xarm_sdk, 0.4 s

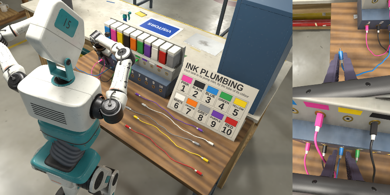R 596 51 84, 36 -11 -93, -30 -96 0, 26. L 536 315 190, 37 -6 -93, -16 -99 0, 13. Base. Camera -613 -623 1071, 69 24 -69, 35 -94 3
right.set_servo_cartesian([595.7, 51.0, 83.7, -179.9, -22.0, -17.2])
right.set_gripper_position(171)
left.set_servo_cartesian([536.0, 314.7, 189.9, 179.9, -21.9, -8.9])
left.set_gripper_position(83)
base.move(0.0, 0.0, 0.0)

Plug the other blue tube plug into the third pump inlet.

right.set_servo_cartesian([566.0, 47.8, 152.5, -179.9, -22.1, -17.7])
left.set_servo_cartesian([537.9, 310.3, 189.9, 179.9, -21.9, -8.9])
left.set_gripper_position(3)
base.move(0.1, 0.0, 0.0)
